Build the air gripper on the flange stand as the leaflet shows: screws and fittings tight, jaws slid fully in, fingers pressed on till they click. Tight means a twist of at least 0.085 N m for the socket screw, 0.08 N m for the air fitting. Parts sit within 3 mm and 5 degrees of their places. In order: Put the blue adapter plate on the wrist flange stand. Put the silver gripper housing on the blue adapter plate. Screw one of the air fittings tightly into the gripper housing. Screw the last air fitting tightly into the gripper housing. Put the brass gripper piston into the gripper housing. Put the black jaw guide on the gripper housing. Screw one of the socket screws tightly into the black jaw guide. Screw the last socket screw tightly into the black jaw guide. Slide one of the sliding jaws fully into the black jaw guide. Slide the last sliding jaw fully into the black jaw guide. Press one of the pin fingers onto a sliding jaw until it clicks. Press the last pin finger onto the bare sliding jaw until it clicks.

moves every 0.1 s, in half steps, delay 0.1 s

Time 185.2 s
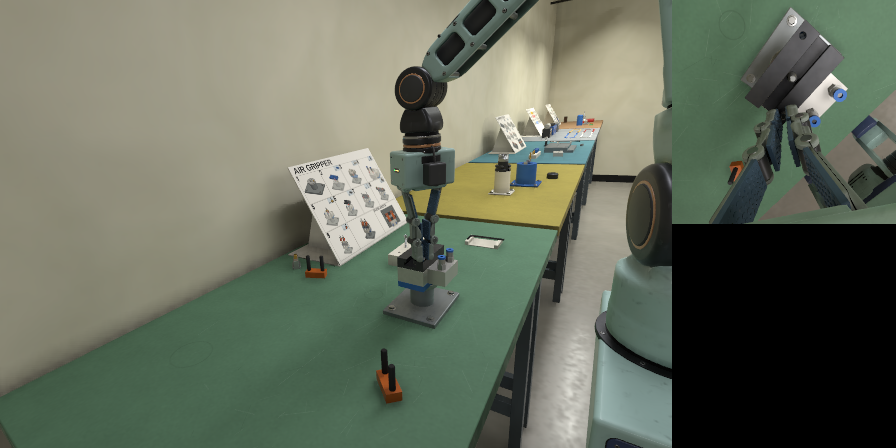C517 R534569404499600499598501521008e589450358

R500500500500614498500
R500500500500612498500e491498494
R502500500500612500500
R500500500500612500500
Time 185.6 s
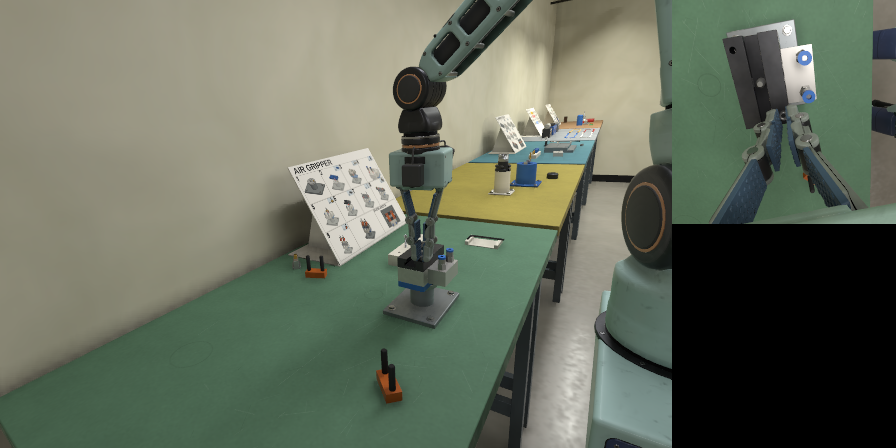C517 R533569403499600500581501441008e585449355

R500500500500612500500
R502500500500612500500
R502500500500612500500
R500500498500604500500
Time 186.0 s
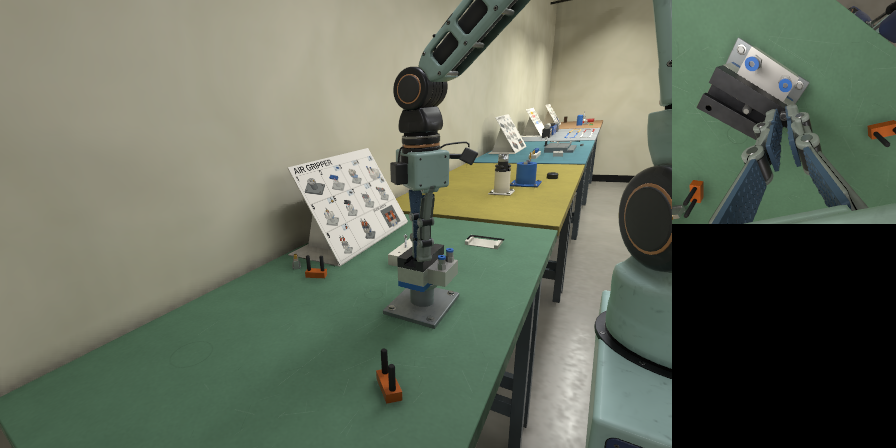C517 R532569404499600501508501400008e583448353

R498500498500562500500
R500500498500524500500
hold
hold
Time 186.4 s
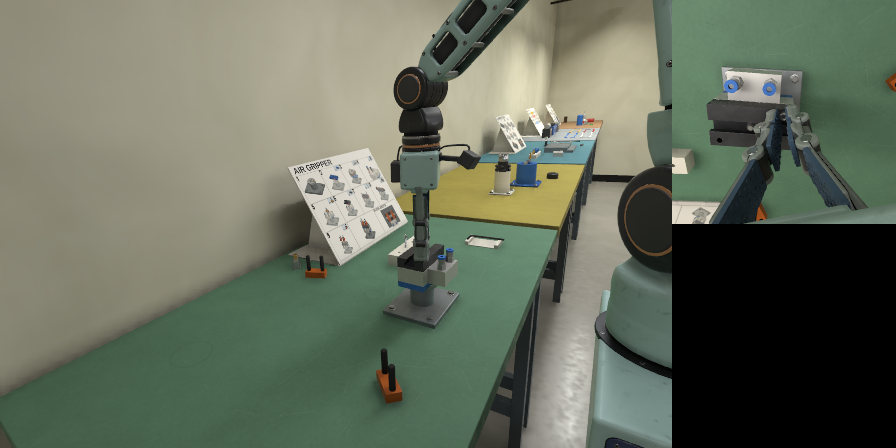C517 R532569404499600501470501405008e582448352

R500500498498500500514
R500500498498500500510
hold
hold
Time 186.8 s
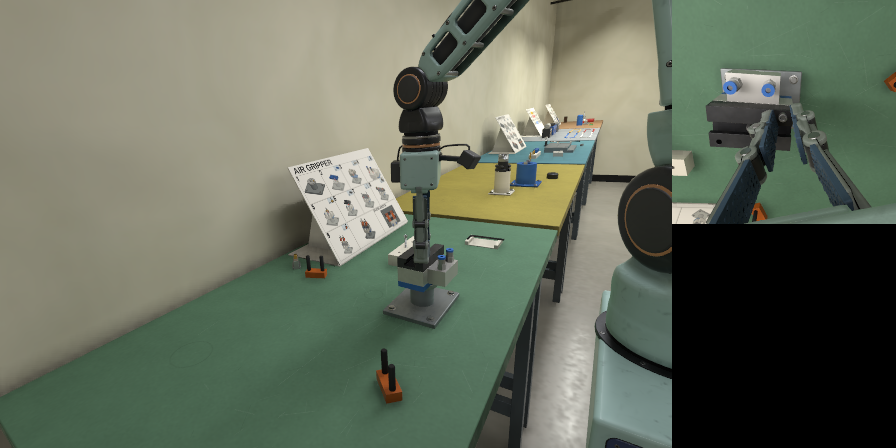C517 R532569404500600501469500405019e582448352

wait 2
R499482504500496500500
R501466515500488500500
R504464542502466500500e511502514
R505472568500442500512
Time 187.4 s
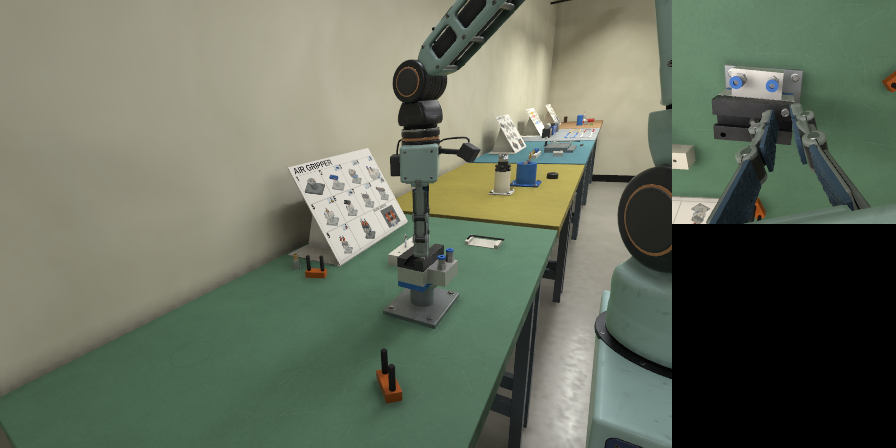C517 R532565405499600501474501404018e582448350

R507482589500420500500
R505494597500406500500
R505502599500400500500e524536594
R507508601502398500500e528544597
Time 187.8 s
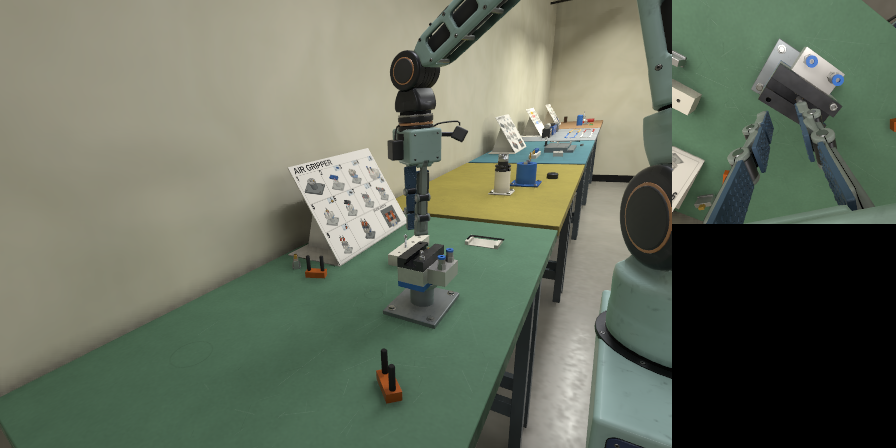C517 R533561420499600501520501402030e586452365

R508514604502398500500e529552593
R509518602502398500500e525560591
R509522602502400500500e523566588
R510524604502398500500e518572585
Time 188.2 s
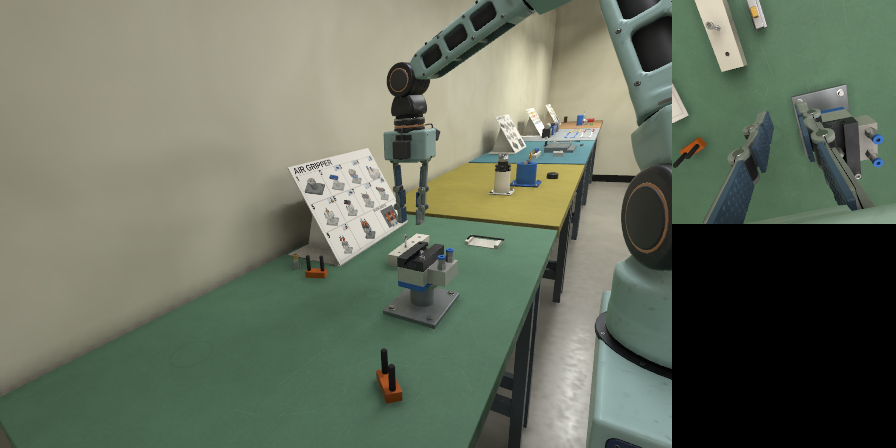C517 R536563445499600499588500452030e592463386

R509526598502400500500e512574576
R505530591502402500500e505576568
R504538582502414500500e494574560
R502544574502432500500e488570549
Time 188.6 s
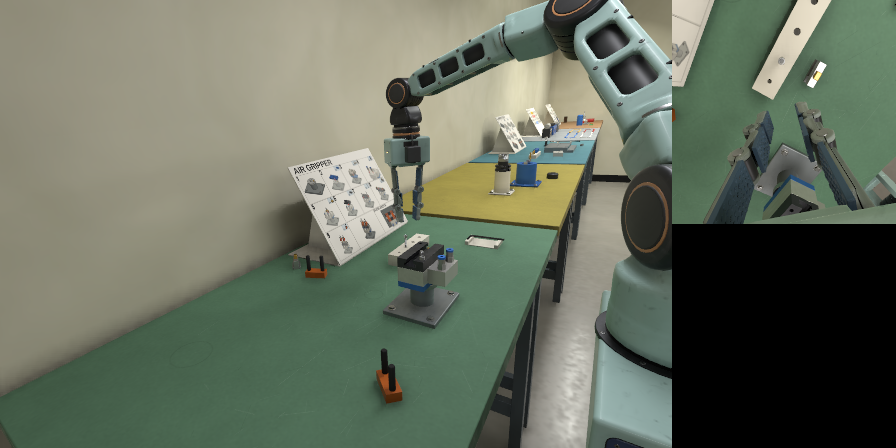C517 R539569468499600498596501527030e595481404

R501542547502458500500
R500536522504482501500
R499520506
hold
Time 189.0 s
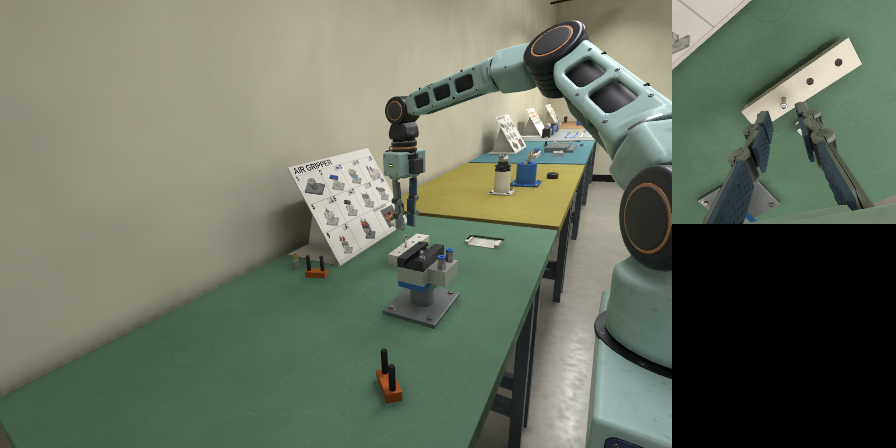C517 R540578479499600498582502558030e593492412

R498500500500500500500
hold
hold
hold
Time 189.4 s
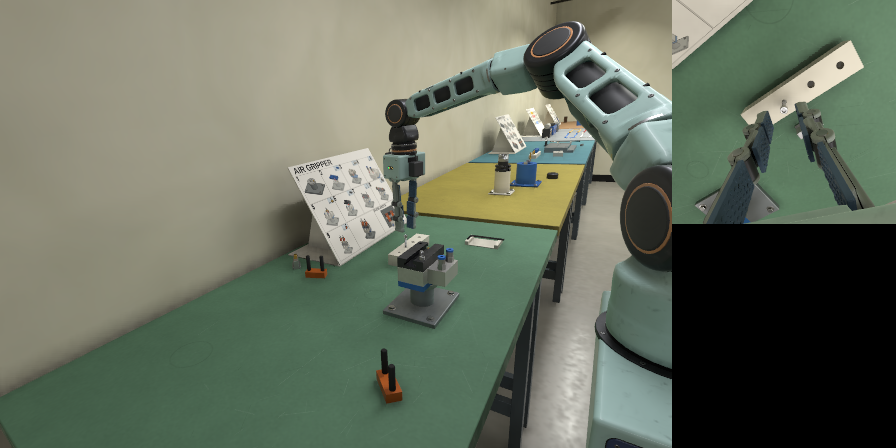C517 R540579479499600499582501558030e593492412

R500512500
R498524500
R498530500
R500526500
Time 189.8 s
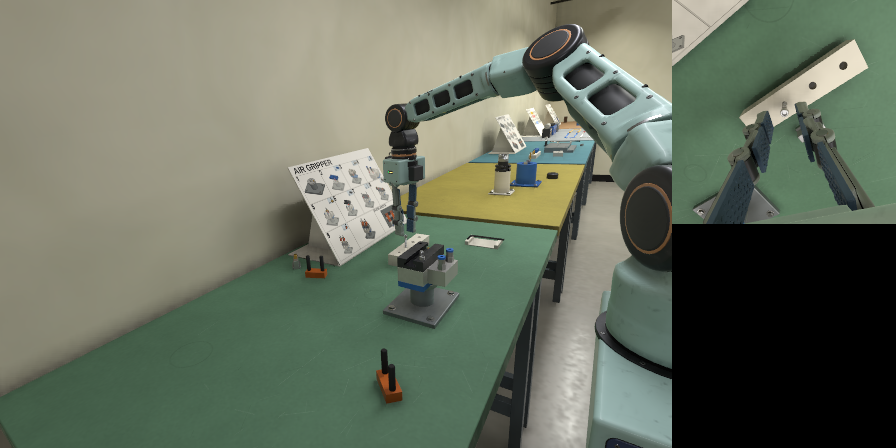C517 R540582479499600499582501558030e593493413

hold
R500504500
R500500500
R500500500500500500470
hold
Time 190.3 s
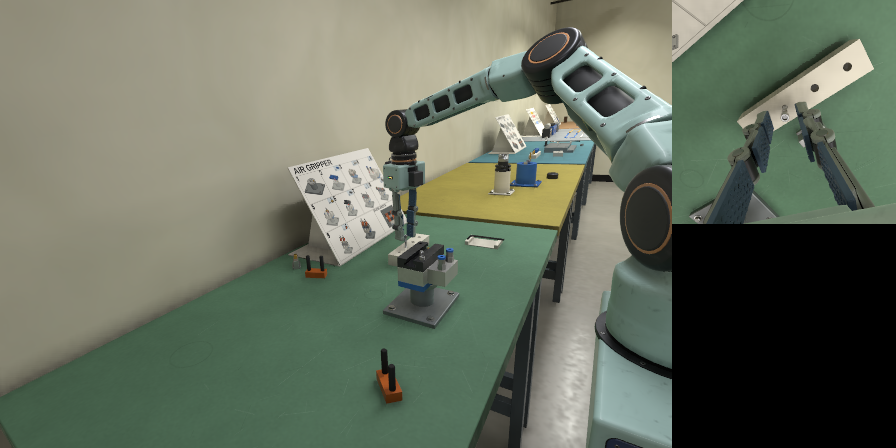C517 R540585479499600499582501558030e593494413

R500500500
hold
hold
hold
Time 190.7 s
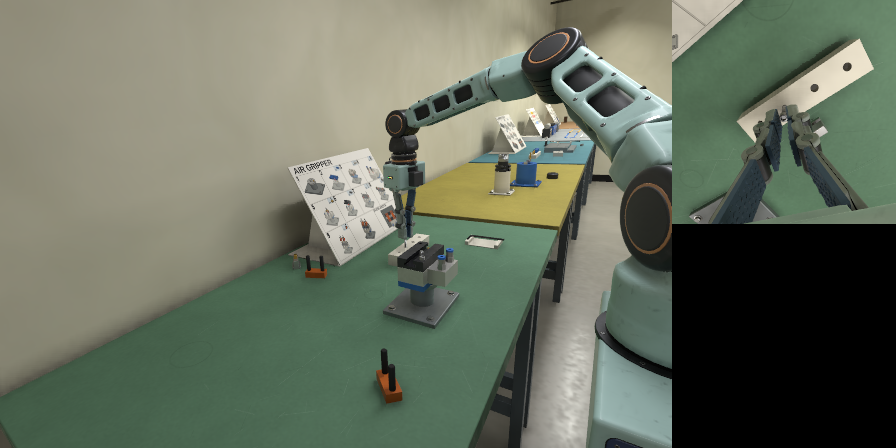C517 R540585479499600499582501558009e593494413

hold
hold
R500478502
R500458502
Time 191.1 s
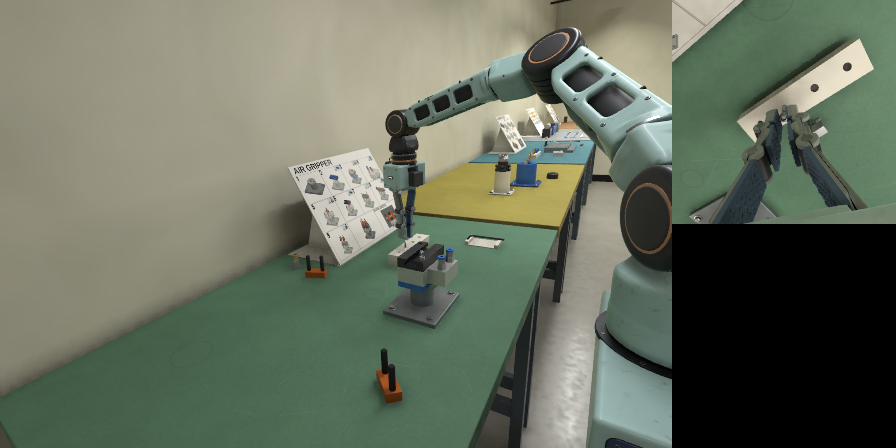C517 R540585479499600499582501558009e593494413

R500448502
R500454500e502488492
R500472500
R502490500
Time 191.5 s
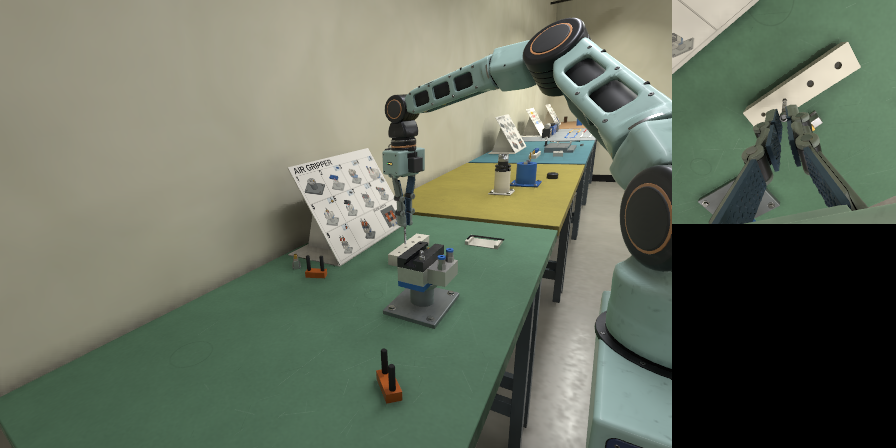C517 R540575479499600499582501558009e593491411

hold
hold
R500480490500484500500
R501458476500464500500
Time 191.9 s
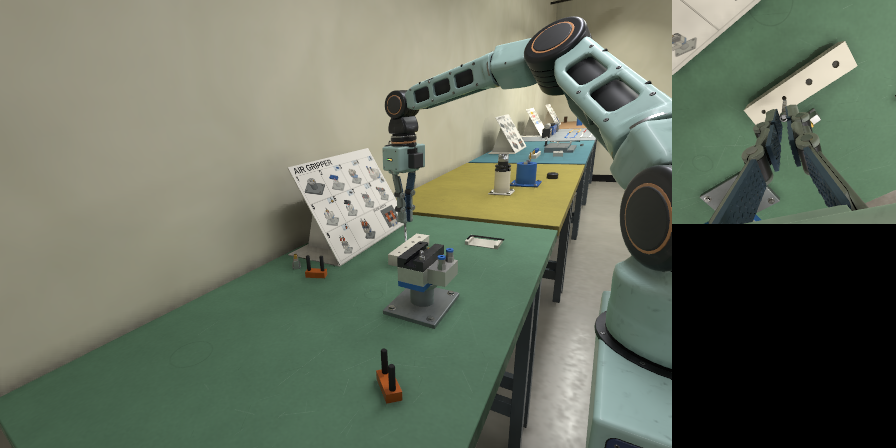C517 R540574479499600499582501558009e593491411

R500446457502438500500
R499448441500416500500e536466472
R497450430498402500500e540472473
R496452428498394500500e538476473
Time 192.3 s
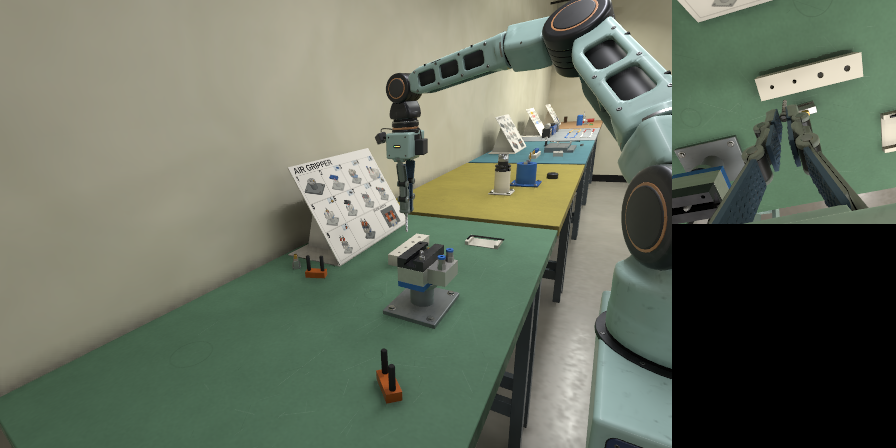C517 R540564471499600500549500587009e598484406

R494458425498394500500e538480475
R495462420498392500500e539484477
R498468416498392500500e541488477
R502472415498392500500e543494480
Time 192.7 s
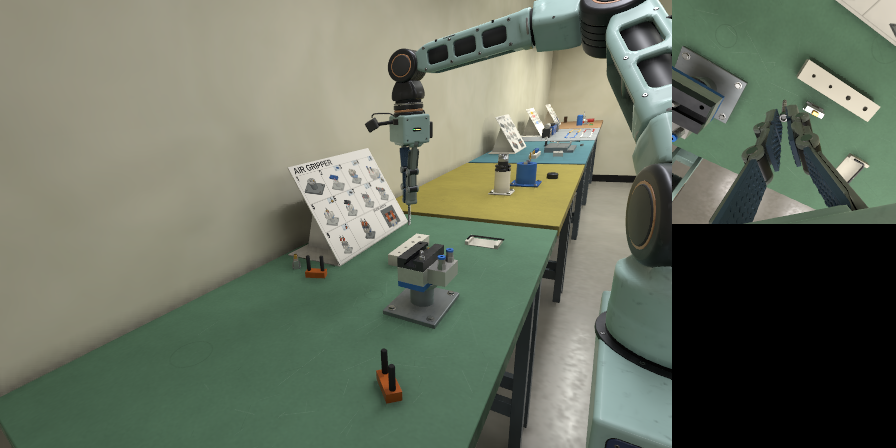C517 R538554455500600500471500596009e607478400

R500478414498394500500e542502486
R498484414498396500500e538512495
R498496418498408498500e533516500
R497508430498428500500e526518505
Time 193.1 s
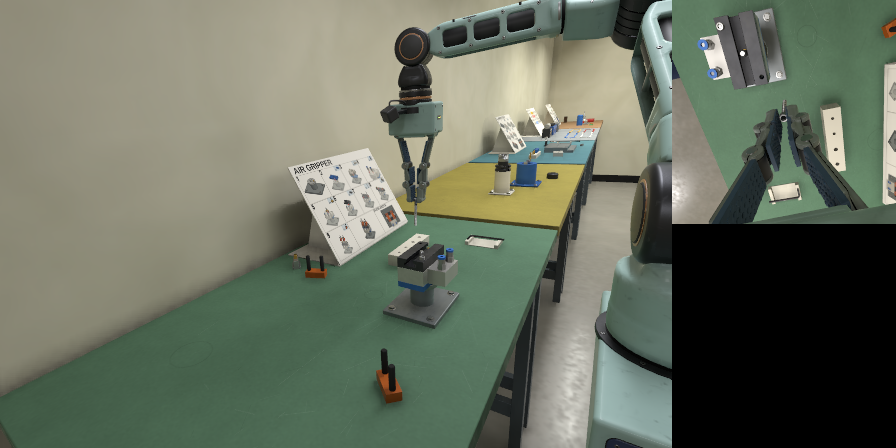C517 R537549436501600501410500544009e616478396

R495522452496456499500
R498532477496480499500
R497524493
hold
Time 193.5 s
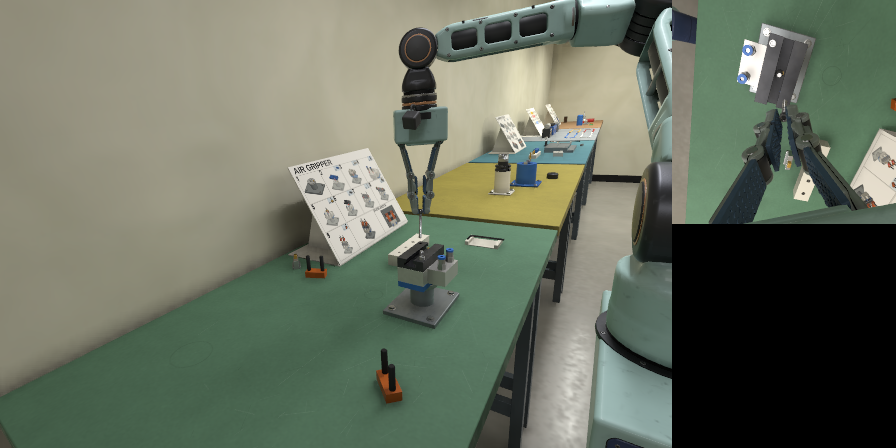C517 R536553425501600500400501509009e620481397

hold
hold
hold
R501498506493500503500
R502496511487500506500
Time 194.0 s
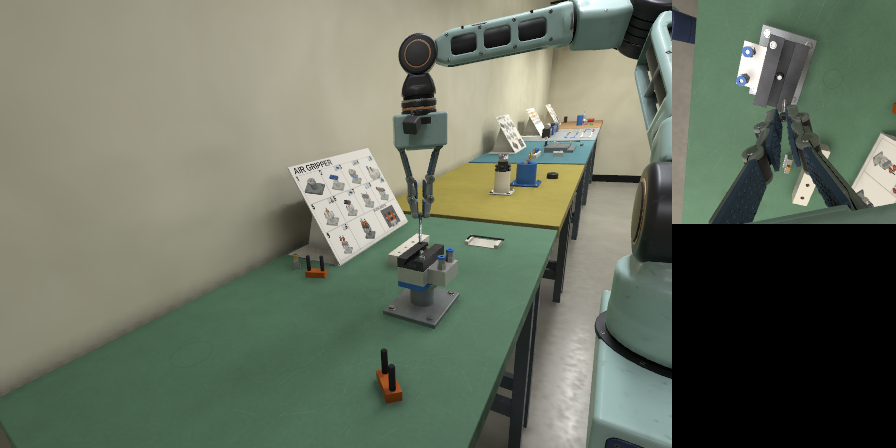C517 R536554425501600500400501509009e620481397

R504498513483500505500
R504498511483500505500
R503498507
hold
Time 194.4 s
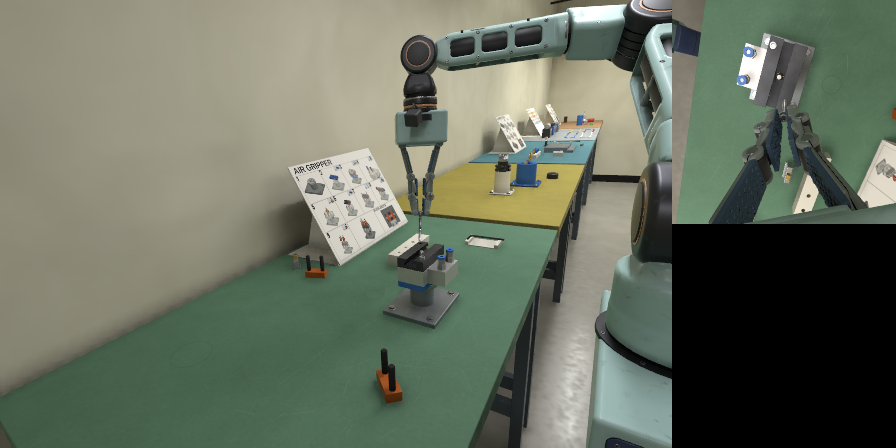C517 R536554427497599488400498509009e621486401

hold
hold
hold
R498508500
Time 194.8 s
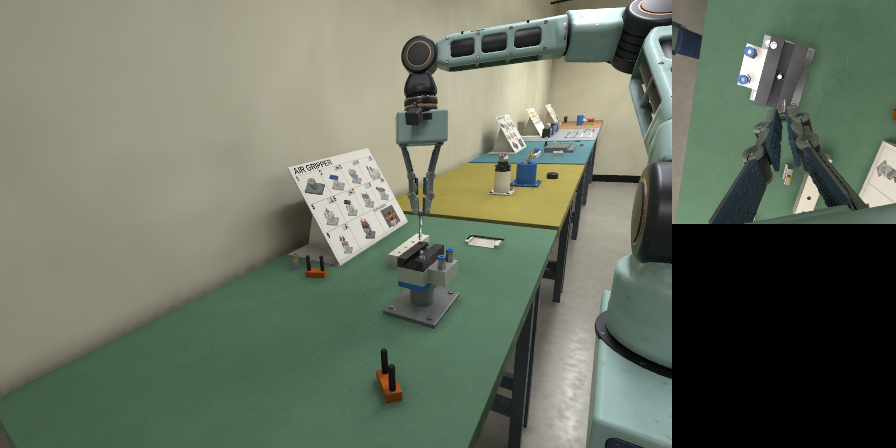C517 R536553428497599487400498509009e621486401

R498514500
R498512500
R500506500
R502506500
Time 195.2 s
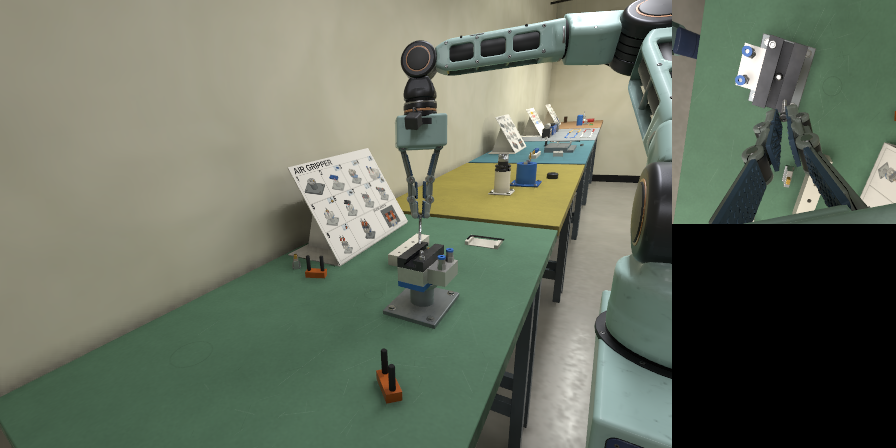C517 R536556428497599487400498509009e621487401

R502506500
hold
R500506502
hold
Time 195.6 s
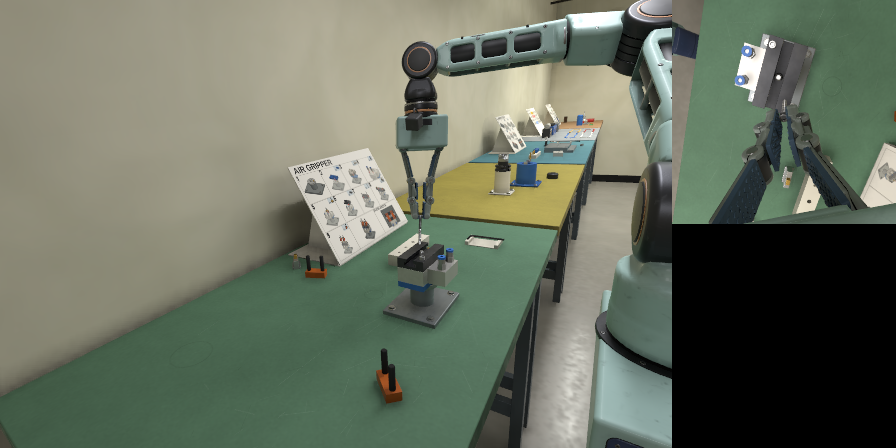C517 R536556428496599487400497509009e621487401

hold
hold
R500502500
R500498500
R500496500
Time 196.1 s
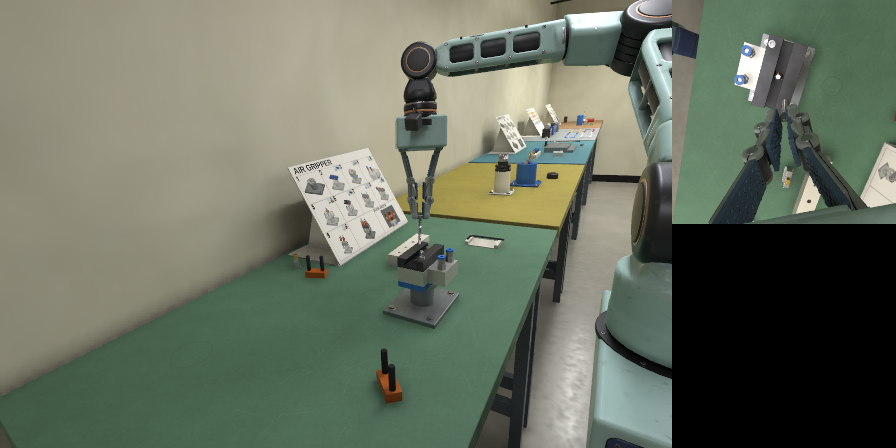C517 R536556428497599487400498509009e621487402

R500496498
hold
R498502498
R498506500
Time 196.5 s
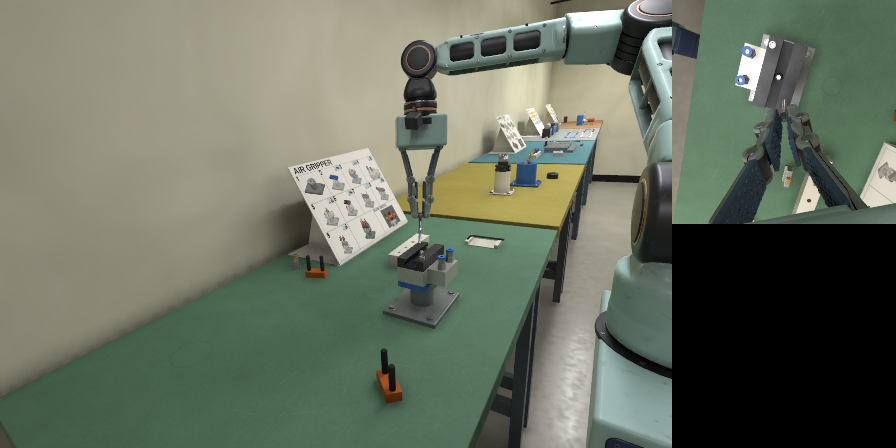C517 R536555428497599488400498509009e621487401

R500508500
R502506500
hold
hold
